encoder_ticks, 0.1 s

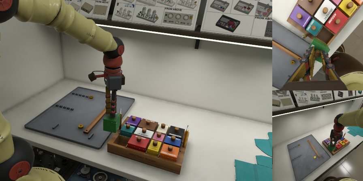R joints -7 -15 30 106 1 59 33, 446 56 1048, 0 1 -100, -44 -90 -1, 18. Torso joints 150. Base. Camera -55 -549 1545, 65 61 -45, 71 -70 6
1965,1876,2393,3250,2054,2718,2424,18,150,0,0,2048

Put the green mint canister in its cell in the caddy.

2022,1897,2400,3238,2045,2701,2452,0,150,0,0,2048
